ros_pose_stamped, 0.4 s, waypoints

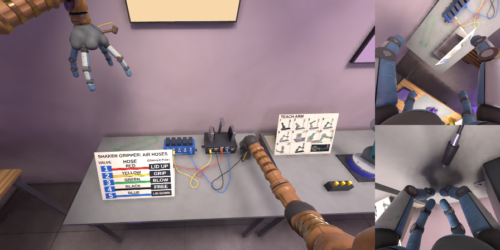R 822 -486 35, 47 -34 -81, 88 23 41, 24, tips 0 -22 179, 21 -1 179, 0 21 179, -21 0 179. L 765 335 657, 0 0 -100, 0 -100 0, 195, tips 0 110 179, 110 0 179, 0 -110 179, -110 0 179. Base. Camera 122 -3 963, 72 -3 -70, -4 -100 0
right_pose: {position: {x: 0.8224, y: -0.4863, z: 0.0346}, orientation: {x: 0.618, y: 0.724, z: 0.023, w: 0.305}}
right_gripper: {position: 0.0235}
right_thumb: {thumb_x: 0.0000, thumb_y: -0.0216, thumb_z: 0.1792}
right_index: {index_x: 0.0211, index_y: -0.0005, index_z: 0.1792}
right_middle: {middle_x: -0.0001, middle_y: 0.0215, middle_z: 0.1786}
right_ring: {ring_x: -0.0210, ring_y: -0.0001, ring_z: 0.1789}
left_pose: {position: {x: 0.7652, y: 0.3351, z: 0.6574}, orientation: {x: -1.000, y: 0.000, z: 0.001, w: 0.000}}
left_gripper: {position: 0.1954}
left_thumb: {thumb_x: 0.0000, thumb_y: 0.1098, thumb_z: 0.1788}
left_index: {index_x: 0.1099, index_y: 0.0000, index_z: 0.1788}
left_middle: {middle_x: 0.0000, middle_y: -0.1098, middle_z: 0.1788}
left_ring: {ring_x: -0.1098, ring_y: 0.0000, ring_z: 0.1788}
base: {forward: 0.0000, left: 0.0000, turn_left: 0.000}

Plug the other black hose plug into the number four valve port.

right_pose: {position: {x: 0.7981, y: -0.4740, z: 0.0503}, orientation: {x: 0.601, y: 0.727, z: 0.029, w: 0.330}}
right_gripper: {position: 0.0234}
right_thumb: {thumb_x: 0.0000, thumb_y: -0.0214, thumb_z: 0.1792}
right_index: {index_x: 0.0212, index_y: -0.0006, index_z: 0.1791}
right_middle: {middle_x: -0.0001, middle_y: 0.0212, middle_z: 0.1790}
right_ring: {ring_x: -0.0214, ring_y: 0.0000, ring_z: 0.1791}
left_pose: {position: {x: 0.7643, y: 0.3350, z: 0.6579}, orientation: {x: -1.000, y: 0.000, z: 0.001, w: 0.000}}
